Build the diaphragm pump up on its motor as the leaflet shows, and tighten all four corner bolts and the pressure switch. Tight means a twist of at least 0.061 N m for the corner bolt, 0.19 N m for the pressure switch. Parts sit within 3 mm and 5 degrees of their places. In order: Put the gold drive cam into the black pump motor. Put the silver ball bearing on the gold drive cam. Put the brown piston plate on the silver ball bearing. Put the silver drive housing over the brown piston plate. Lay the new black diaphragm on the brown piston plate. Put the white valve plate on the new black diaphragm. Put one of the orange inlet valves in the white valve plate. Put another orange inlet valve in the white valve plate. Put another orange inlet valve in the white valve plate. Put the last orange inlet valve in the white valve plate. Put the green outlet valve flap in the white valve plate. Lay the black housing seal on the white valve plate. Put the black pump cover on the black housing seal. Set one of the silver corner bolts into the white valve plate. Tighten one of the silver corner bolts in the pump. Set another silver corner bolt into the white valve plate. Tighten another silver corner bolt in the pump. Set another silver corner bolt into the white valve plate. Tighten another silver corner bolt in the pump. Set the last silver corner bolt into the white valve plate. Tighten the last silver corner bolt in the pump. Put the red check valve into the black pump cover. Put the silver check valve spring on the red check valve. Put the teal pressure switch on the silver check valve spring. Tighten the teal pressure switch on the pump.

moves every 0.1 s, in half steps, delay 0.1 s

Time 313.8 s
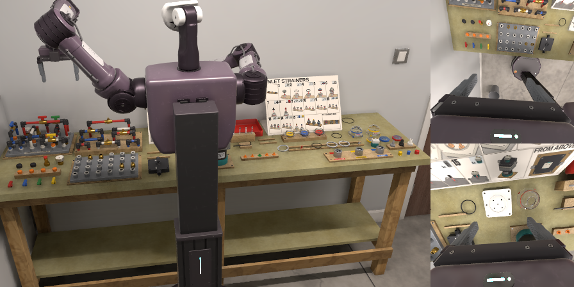C528 R477732719500600499599500512110e528629679 L354636638500600500599500515110e383569567

R493542511
R501522502
hold
hold
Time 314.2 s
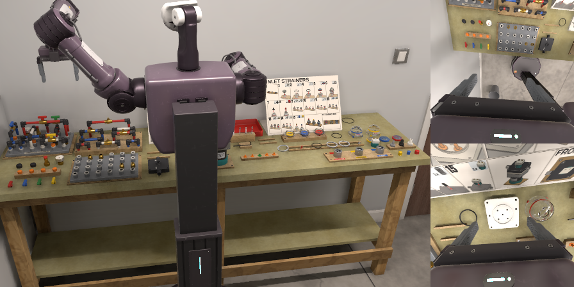C528 R475740721500600500599500512110e525634678 L354636638500600500599500515110e383569567

hold
R503522498
R502546496
R503550495
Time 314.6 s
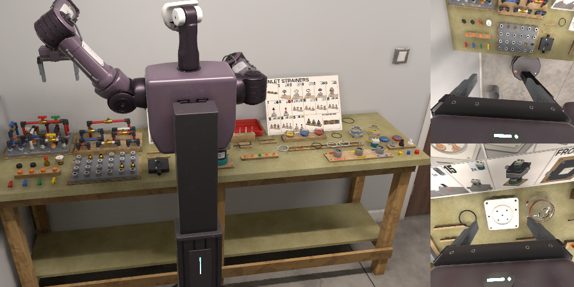C528 R475743721500600500599500512110e523637678 L354636638500600500599500515110e383569567

R502536496
R503520498
hold
hold
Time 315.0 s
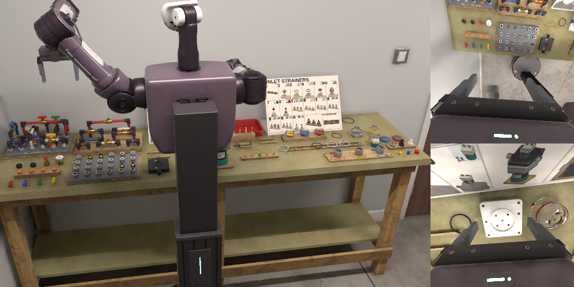C528 R475750721500600500599500512110e522641677 L354636638500600500599500515110e383569567

hold
hold
R503504498
R502508496
R502510496
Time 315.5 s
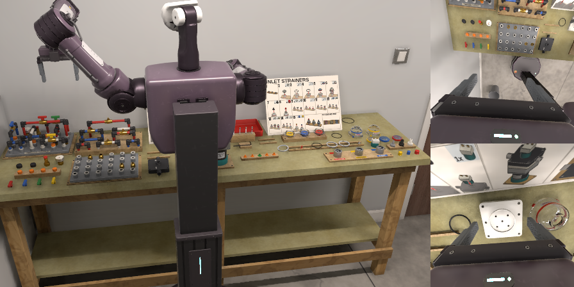C528 R475751721500600500599500512110e521642677 L354636638500600500599500515110e383569567

R503508498
R503508498
R502508499
R502508499
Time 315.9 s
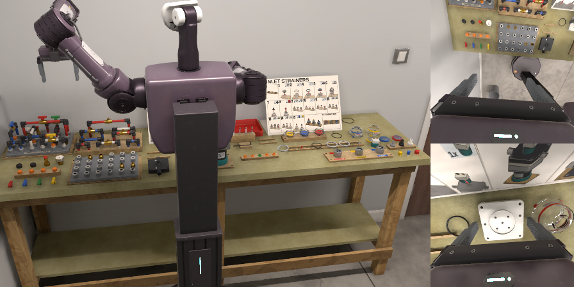C528 R475754721500600500599500512110e520643676 L354636638500600500599500515110e383569567

R503508498
R502510496
R503508498
R503504498
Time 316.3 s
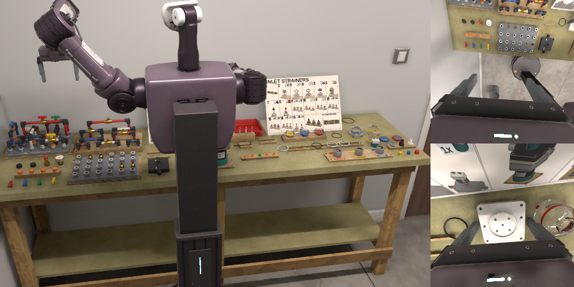C528 R475756721500600500599500512110e519645676 L354636638500600500599500515110e383569567

hold
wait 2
R503498498500500500460
R503498498500500500460
R503498498500500500460
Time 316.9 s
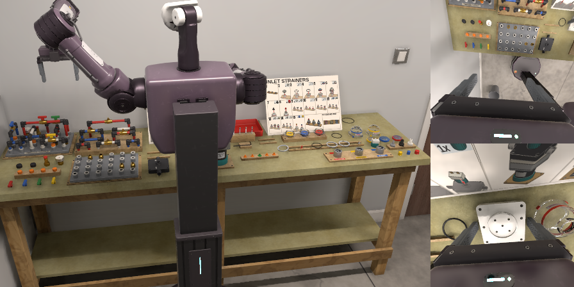C528 R475756721500600500599500512104e519645676 L354636638500600500599500515110e383569567

R502498496500500500460
R500498497500500500490
R502498499500500500490
R503486498500500500490
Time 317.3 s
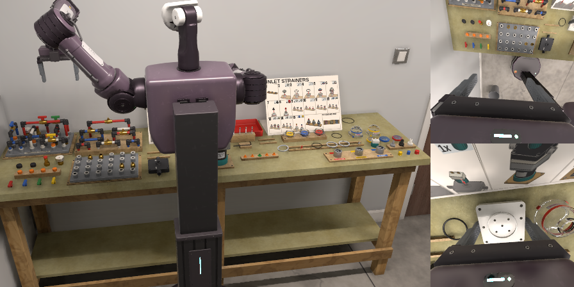C528 R475756721500600500599500512095e519645675 L354636638500600500599500515110e383569567

R505464496
R504436499
R504412499
R504398499
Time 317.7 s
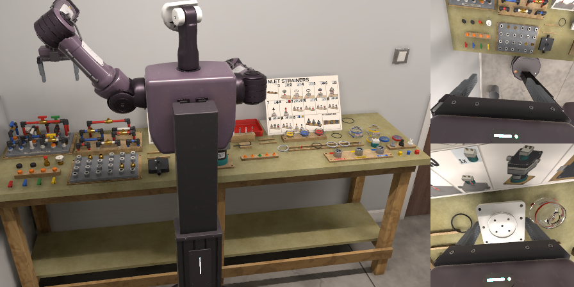C528 R475744721500600500599500512095e524637678 L354636638500600500599500515110e383569567

R504394499
R503394498e517434502
R506396495e516434498
R514406482
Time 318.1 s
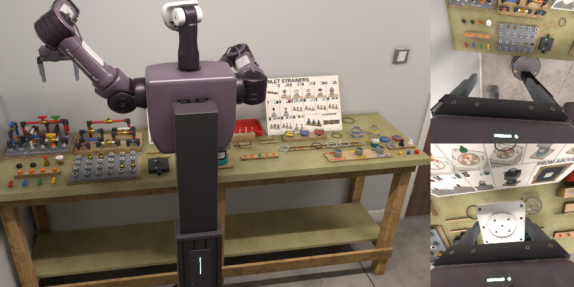C528 R475720721500600500599500512095e530622678 L354636638500600500599500515110e383569567

R528424458
R543448435498498501500
R557472420
R560490412
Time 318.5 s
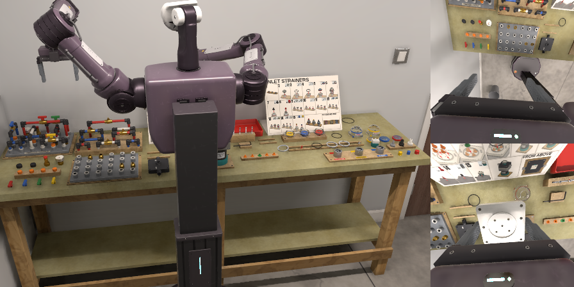C528 R483708709500600500599500513095e546613676 L354636638500600500599500515110e383569567

R561498409
R559502410500498500500e567494478
R555502411
R558504416
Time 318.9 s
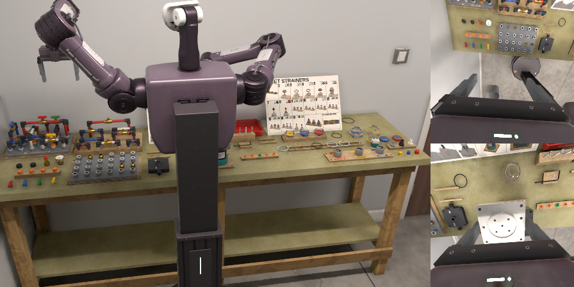C528 R496709689500600501599500514095e563612671 L354636638500600500599500515110e383569568

R566508428
R558516447499498498500
R535526470
R514524489
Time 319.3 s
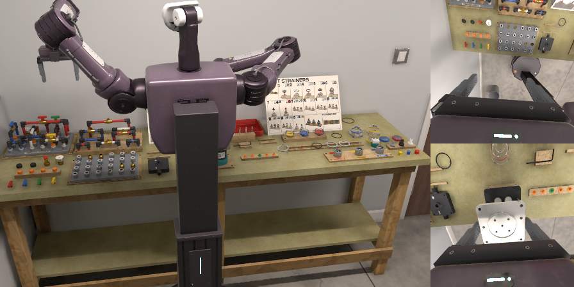C528 R507712677500600500599500515095e574615666 L355636638500600500599500515110e383569568

R503510498
hold
hold
R502498496
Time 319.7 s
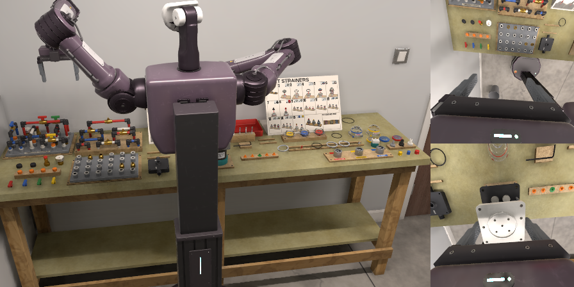C528 R507714677500600500599500515095e574616666 L354636638500600500599500515110e383569568

hold
hold
R502500499
hold
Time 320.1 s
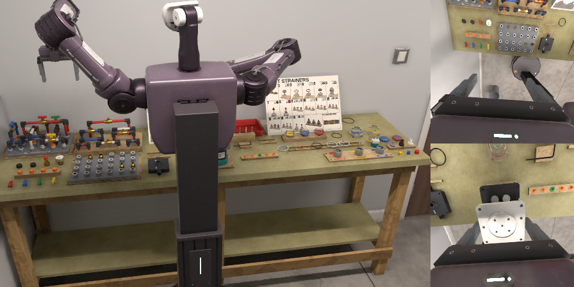C528 R507714677500600500599500515095e574616666 L354636638500600500599500515110e383569568

hold
hold
R500500513
R498500527
R496500534
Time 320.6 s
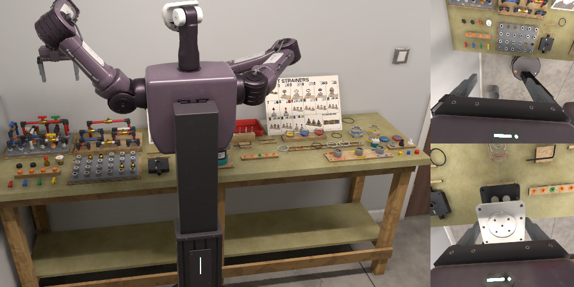C528 R507714679500600500599500515095e573616666 L354636638500600500599500515110e383569568

R495500532
R498502520
R501504507e492494503
R502504499e497498502
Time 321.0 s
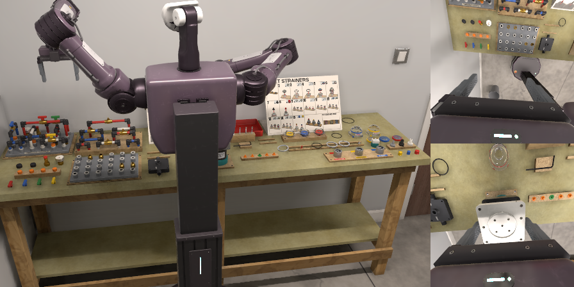C528 R506715685500600500599500515095e571616668 L354636638500600500599500515110e383569568

R503500498
hold
hold
hold
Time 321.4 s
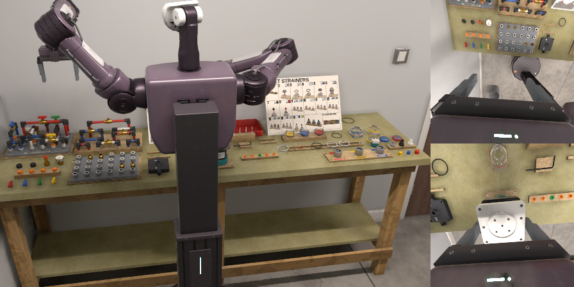C528 R506715685500600500599500515095e571616668 L354636638500600500599500515110e383569568

hold
R502500499
R502504499
R503510498
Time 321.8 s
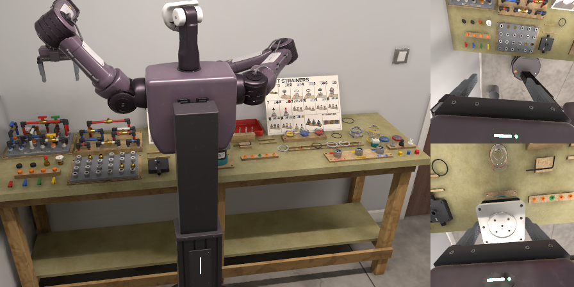C528 R506716685500600500599500515095e571616668 L354636638500600500599500515110e383569568

R503510498
R500510497
R500510497
R503508498
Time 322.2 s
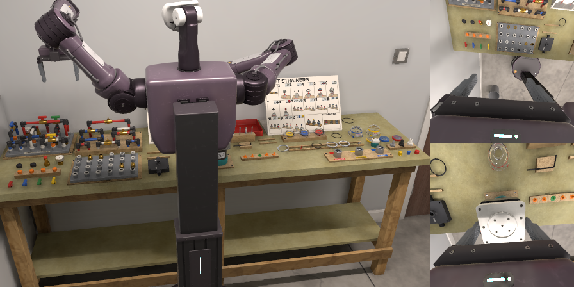C528 R506718685500600500599500515095e570618668 L354636638500600500599500515110e383569568

R503508498
R502510496
R500510497
R502508499
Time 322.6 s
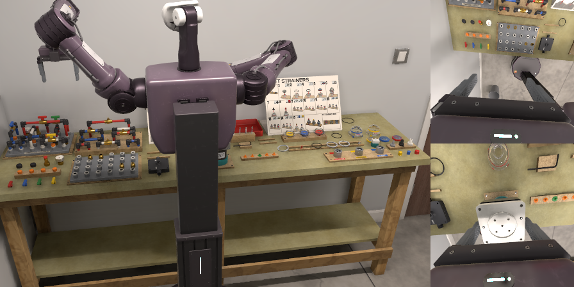C528 R506721685500600500599500515095e570619669 L354636638500600500599500515110e383569568

R502508499
R502508499
R502508499
R502506499
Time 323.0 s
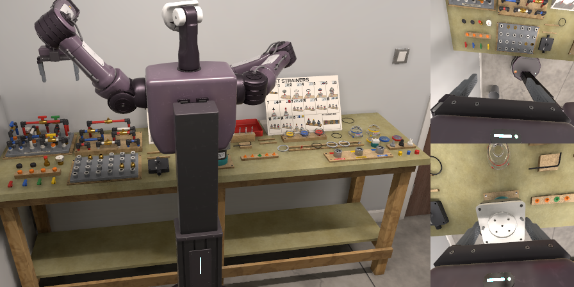C528 R506723685500600500599500515095e570620669 L354636638500600500599500515110e383569568

R502498499
hold
hold
hold
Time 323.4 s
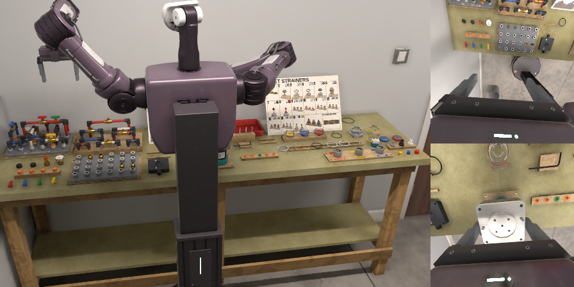C528 R506723685500600500599500515095e570620669 L354636638500600500599500515110e383569568

hold
hold
R502498499500500500514
R502500499501500502511
hold
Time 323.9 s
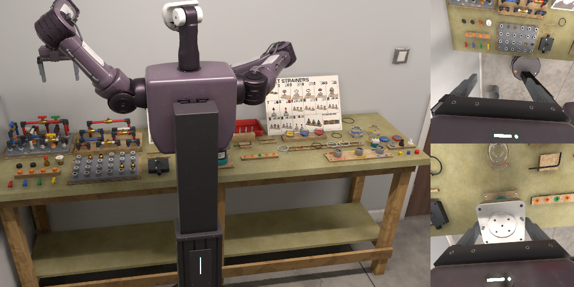C528 R506723685500600500599500515095e570620669 L354636638500600500599500515110e383569568

hold
hold
hold
hold
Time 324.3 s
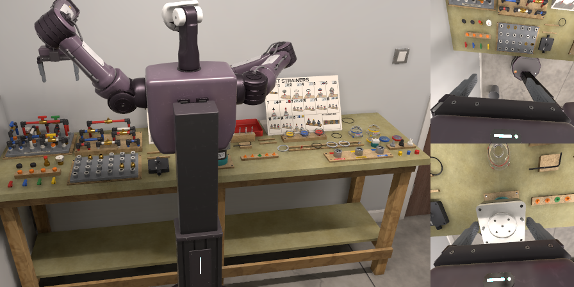C528 R506723685500600501599500515106e570620669 L354636638500600500599500515110e383569568

R503484498
R502462499
R508444501500506500500
R522438503499516498460
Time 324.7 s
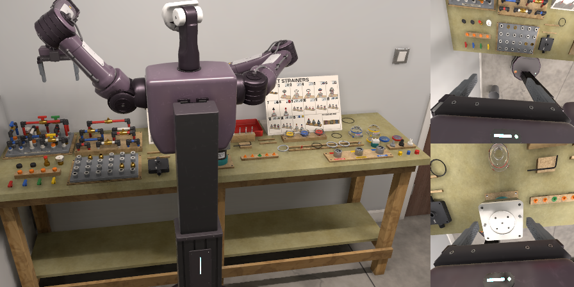C528 R506715686500600501599500513106e572617667 L354636638500600500599500515110e383569568

R544452511500530500460
R566476516498544501460
R582492520498554501500
R589500522500558500460e549508459
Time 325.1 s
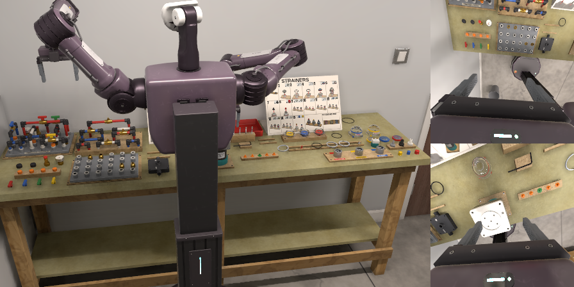C528 R519709689499600500598501481076e583617659 L354636638500600500599500515110e383569568

R583508521500556500460
R572518517499550498460
R557540511500540497460
R541564506502528499460
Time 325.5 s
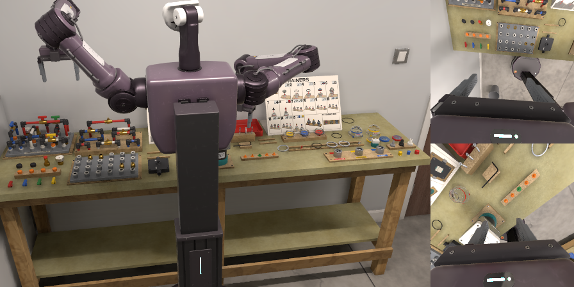C528 R535714693500600500584500446048e591620652 L354636638500600500599500515110e383569568

R525586503500514500472
R511598501500506500500e482530522
R503598500e477532526 Le499500506
R498592501e483546521 Le497496502
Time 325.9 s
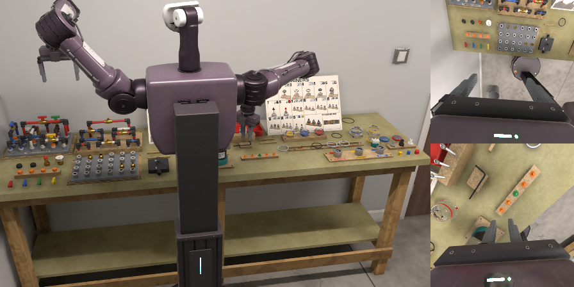C528 R539735694500600499580499440020e589627655 L354636638500600500599500515110e383569568

R499578498e486546514
R499558496e486528514
R499530498e491516507
R499510498e495508504
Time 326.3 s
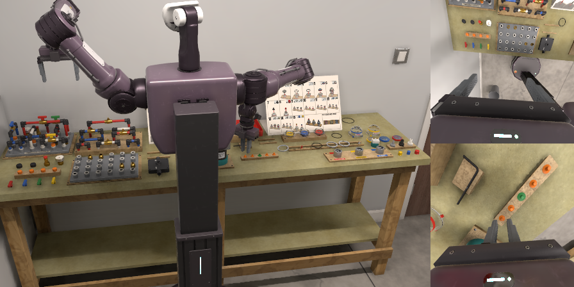C528 R538748694500600500580500440020e586634658 L354636638500600500599500515110e383569568

hold
R500500497
hold
hold
hold
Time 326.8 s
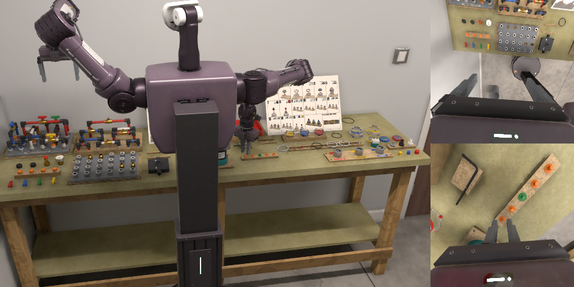C528 R538748694500600500580500440020e586634658 L354636638500600500599500515110e383569568

R499498498
hold
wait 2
R502508499
R502516496
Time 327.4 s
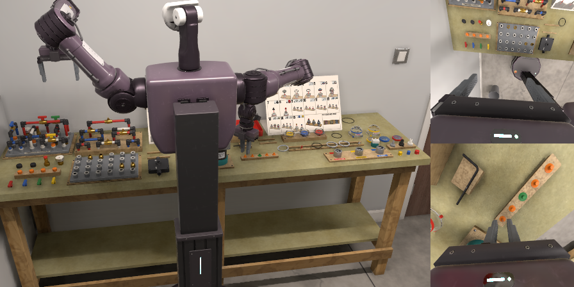C528 R538748694500600500580500440020e586635658 L354636638500600500599500515110e383569568

R502518496
R502514496
R500508497
hold
